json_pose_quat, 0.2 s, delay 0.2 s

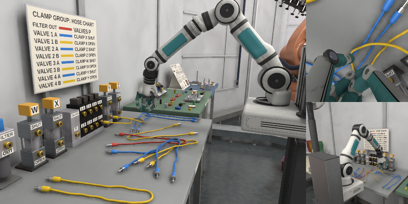R 659 56 87, 20 -9 -98, 97 -14 21, 26, tips 0 -20 147, -20 7 93, 12 16 146, -13 18 147, 12 4 124. Base. Camera 123 1132 393, 40 -89 -22, -91 -42 1
{"arm": {"position": [0.659, 0.056, 0.087], "rotation": [0.099, 0.754, 0.647, 0.048], "gripper": 0.026, "thumb": [0.000, -0.020, 0.147], "index": [-0.020, 0.007, 0.093], "middle": [0.012, 0.016, 0.146], "ring": [-0.013, 0.018, 0.147], "little": [0.012, 0.004, 0.124]}, "base": [0.000, 0.000, 0.000]}

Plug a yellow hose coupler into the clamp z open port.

{"arm": {"position": [0.645, 0.055, 0.088], "rotation": [0.092, 0.657, 0.748, 0.004], "index": [-0.020, 0.007, 0.094], "little": [0.013, 0.004, 0.124]}}
